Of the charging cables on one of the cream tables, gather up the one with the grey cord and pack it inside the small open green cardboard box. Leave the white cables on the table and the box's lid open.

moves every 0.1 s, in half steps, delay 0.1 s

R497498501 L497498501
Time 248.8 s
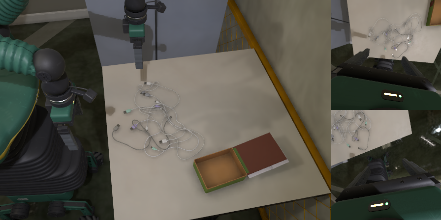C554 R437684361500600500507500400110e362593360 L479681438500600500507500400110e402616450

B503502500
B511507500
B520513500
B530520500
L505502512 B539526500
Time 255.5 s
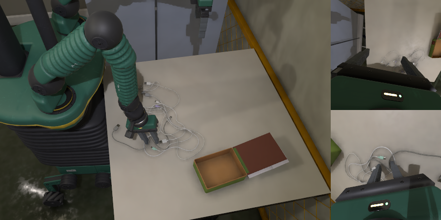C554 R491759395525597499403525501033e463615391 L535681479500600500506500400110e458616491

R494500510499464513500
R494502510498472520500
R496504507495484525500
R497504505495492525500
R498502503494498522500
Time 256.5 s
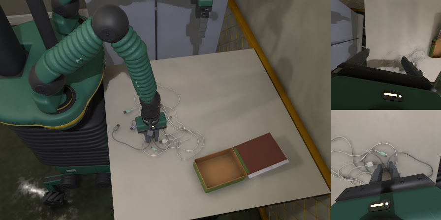C554 R490761398500600500403500476010e466618400 L535681479500600500506500400110e458616491

hold
hold
R500496500
R501482498
R503462495
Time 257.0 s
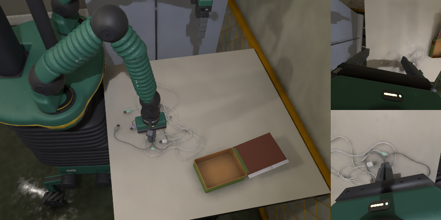C554 R490759397500600500403500476003e465617400 L535681479500600500506500400110e458616491

R507442492
R508430486
R510420478
R512412472
R515406470
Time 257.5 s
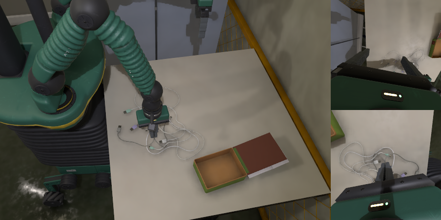C554 R493741393501600500403501476003e451606399 L535681479500600500506500400110e458616491

R517406471
R522406471
R524408470
R528408472
R530408476
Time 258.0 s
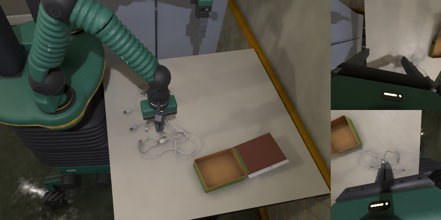C554 R499716385500600500403501476003e439599398 L535681479500600500506500400110e458616491

R534406481
R539406486
R539404488
R538404490
R537412489
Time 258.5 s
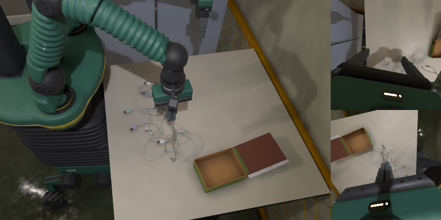C554 R510691381500600500403500476003e436598398 L535681479500600500506500400110e458616491

R532424489
R523444493
R514464496
R505482499
R500492500
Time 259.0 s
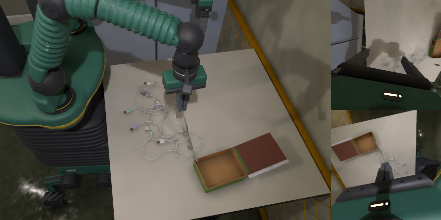C554 R515678379500600500403500476003e439599397 L535681479500600500506500400110e458616491

hold
hold
hold
hold
hold
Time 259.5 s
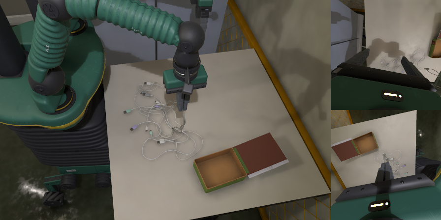C554 R515678379500600500403500476003e439599397 L535681479500600500506500400110e458616491

hold
hold
hold
hold
hold
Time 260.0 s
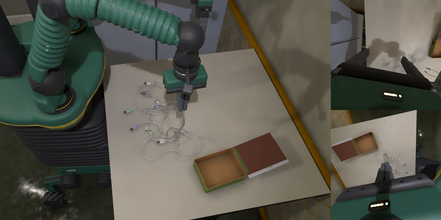C554 R515678379500600500403500476003e439599397 L535681479500600500506500400110e458616491

hold
hold
hold
hold
hold
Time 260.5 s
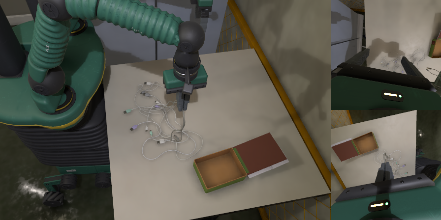C554 R515678379500600500403500476003e439599397 L535681479500600500506500400110e458616491

hold
hold
hold
hold
hold
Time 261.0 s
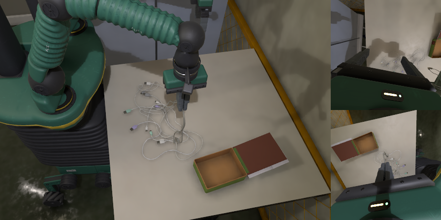C554 R515678379500600500403500476003e439599397 L535681479500600500506500400110e458616491

hold
hold
hold
hold
hold
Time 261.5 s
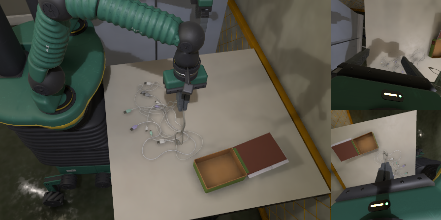C554 R515678379500600500403500476003e439599397 L535681479500600500506500400110e458616491

hold
hold
hold
hold
hold
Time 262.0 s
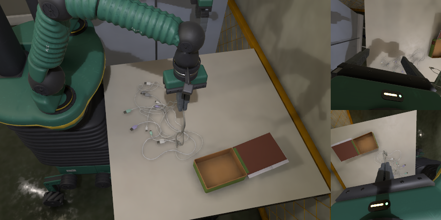C554 R515678379500600500403500476003e439599397 L535681479500600500506500400110e458616491

hold
hold
hold
hold
hold
